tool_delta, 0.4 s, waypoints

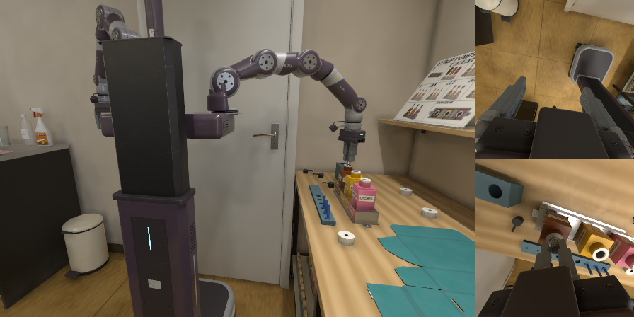R 479 220 922, 0 100 0, 32 0 -95, 16. L -643 94 1104, 0 100 0, 98 0 -19, 94. Base. Camera 394, 0 23 97, 100 1 0

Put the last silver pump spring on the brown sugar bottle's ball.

R500500517500500500493 L500500500500500500500 B500500500
